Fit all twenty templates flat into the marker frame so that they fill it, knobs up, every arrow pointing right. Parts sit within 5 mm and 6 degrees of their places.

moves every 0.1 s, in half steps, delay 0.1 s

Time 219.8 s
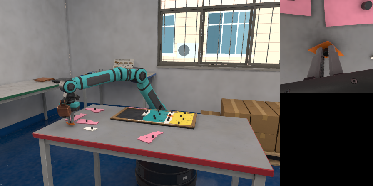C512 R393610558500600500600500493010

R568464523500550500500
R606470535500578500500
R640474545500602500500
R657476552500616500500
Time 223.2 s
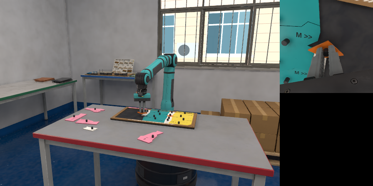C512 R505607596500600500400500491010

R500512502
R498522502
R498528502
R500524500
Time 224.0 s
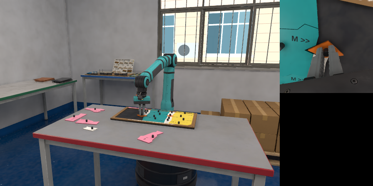C512 R504612596500600500400500491010

R512502501
hold
hold
R502498500
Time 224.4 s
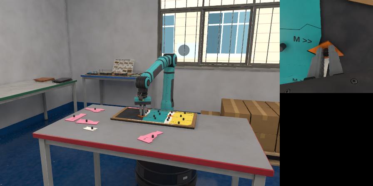C512 R506613596500600500400500491010

hold
hold
R502498502500500500518
hold
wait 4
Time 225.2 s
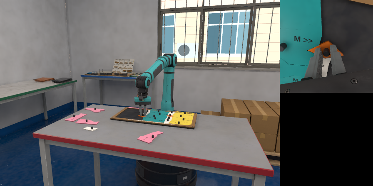C512 R506613596500600500400500491027

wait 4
R500478500
R498460500
R491454493500496500500
R475460484500490500500
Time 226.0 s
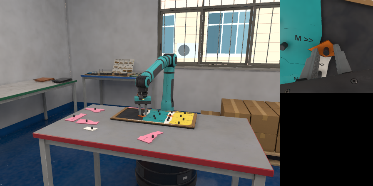C512 R506611595500600500400500491028

R443470459500474500500
R410474436500460500500
R380478417500448500500
R364480405500442500500
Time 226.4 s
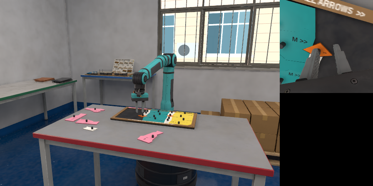C512 R499605590500600500402500480028

R358486400499438502500
R355490397499436502500
R354496398499436502500
R354498398499436502500
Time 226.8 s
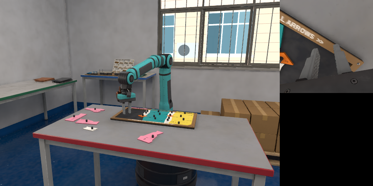C512 R477603574501600501414501449028

R354502398499436502500
R356506400499436502500
R363510405499438501500
R373512410498442501500
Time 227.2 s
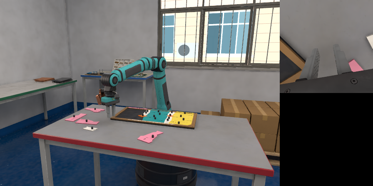C512 R453603558501600501437501422028

R394514424498452501500
R417514441498462501500
R445514459498476501500
R469510476498486501500
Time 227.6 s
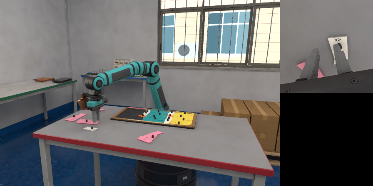C512 R434606545501600501462501408028

R486506490
hold
hold
hold
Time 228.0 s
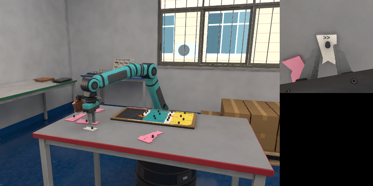C512 R430607542501600500468500405028

R501518497
R501536496
R501546496
R502538499
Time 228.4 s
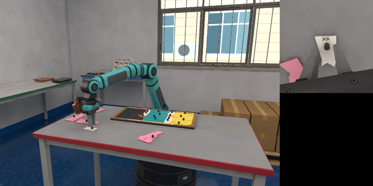C512 R430611541501600500468500405028

R503520501
hold
R503500501
hold
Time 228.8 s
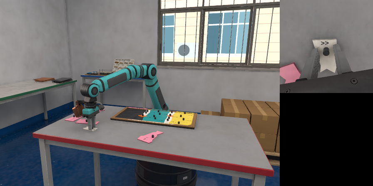C512 R430615541501600500468500405028

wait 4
R503496501
hold
hold
R504496501501498502472
hold
hold
R503496501500500500500
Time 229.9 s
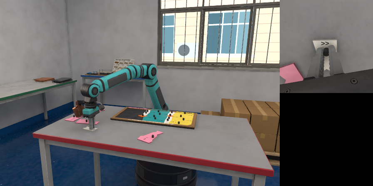C512 R430615541500600500468500405011

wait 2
R501468502
R503444503500502500500
R513436508500506500500
R531448517500516500500
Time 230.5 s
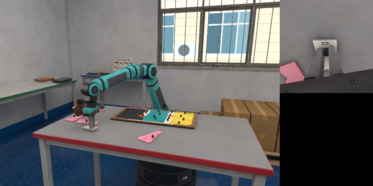C512 R430612541500600500468500405011

R567464536500534500500
R603472554500556500500
R635474573500572500500
R652478583500582500500
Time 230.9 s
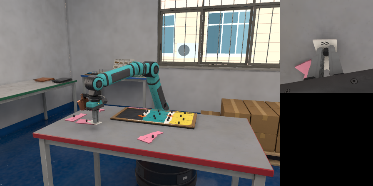C512 R438605545500600500454500411011

R657486588500586500500
R660492587500588500500
R662498590501588499500
R661500588501588498500
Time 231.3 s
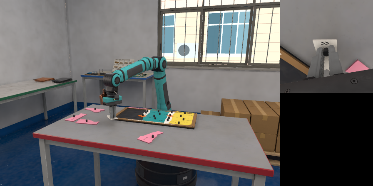C512 R462603559500600500419499442011

R654504586501584498500
R643508578501578498500
R621512567501566498500
R595514553500552498500
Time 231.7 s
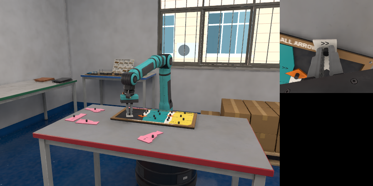C512 R487603572499600500401499485011

R564514535500534498500
R538512521502520498500
R519508511
R509506505500504500500
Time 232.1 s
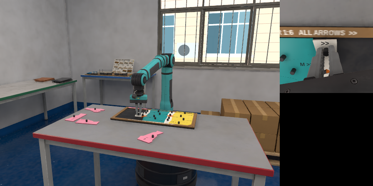C512 R499606579500600500400500509011

R504502504500502500500
R502500502
hold
hold
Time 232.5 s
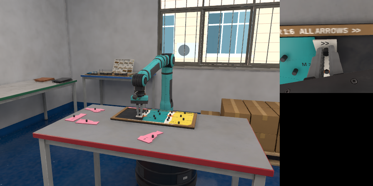C512 R500607580500600500401500511011

hold
hold
R500498502
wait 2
R500510502
R500522502
R500528502
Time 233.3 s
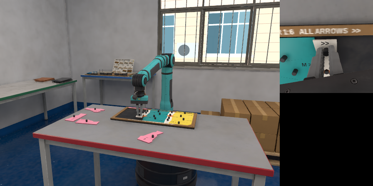C512 R500607579500600500401500511011

R500524502
R500516502
R500512502
hold
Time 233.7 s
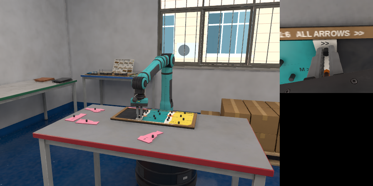C512 R500612580500600501401500511011

R502504502
hold
hold
hold
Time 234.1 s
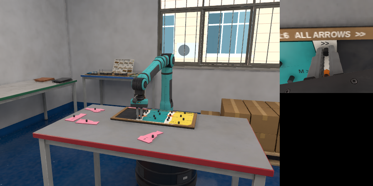C512 R500613580500600501401500511011

R500498502500500500518
hold
hold
hold
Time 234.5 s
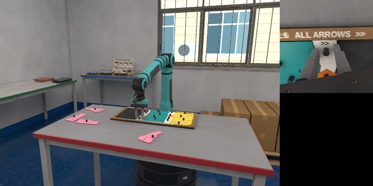C512 R500613580500600501401500511029

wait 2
R500478502
R498462502
R488454503
R472462505
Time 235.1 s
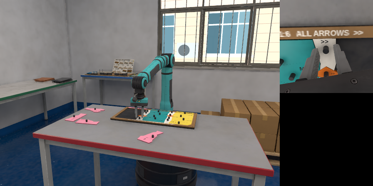C512 R500610580500600500401500511029

R435472509
R395476516500502500500
R362478522
R344480526
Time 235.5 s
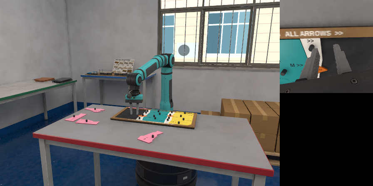C512 R489605581501600500401501512029

R336484528
R332486528500502502500
R332490528
R332494527
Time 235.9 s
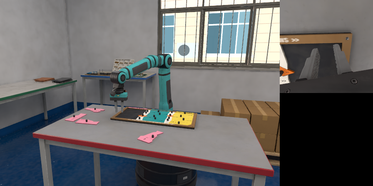C512 R463603585501600500401501512029

R332498527500502502500
R330500528
R330502528
R332502526500502502500
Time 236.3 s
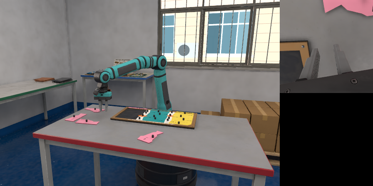C512 R436603589501600500401501513029

R332504527
R334506527
R340510526
R354512524500502502500
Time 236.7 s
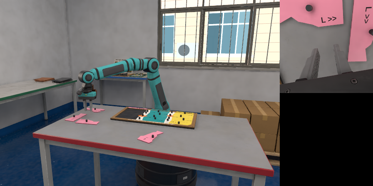C512 R409603593501600500401501514029

R377514519
R403514516
R435514509
R462510506
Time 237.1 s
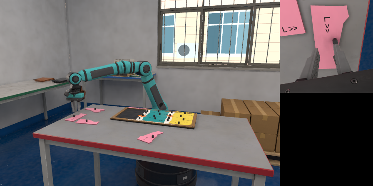C512 R389606596501600500401501515029

R482508503
R494500503
hold
hold
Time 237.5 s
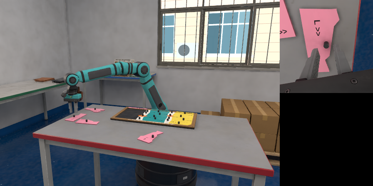C512 R385608597500600500401500515029

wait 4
R504496501
hold
hold
R502518500
R502536500
R502544500
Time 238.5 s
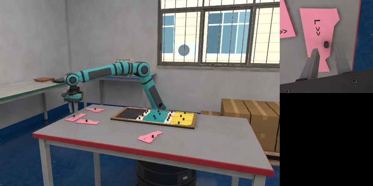C512 R386608597500600500401500515029

R504536501
R504520501
hold
hold
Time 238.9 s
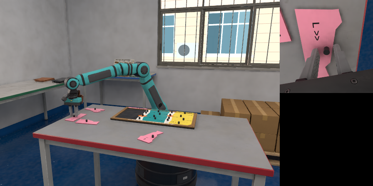C512 R386615596500600500401500515029

hold
hold
R502498502500500500472
hold
hold
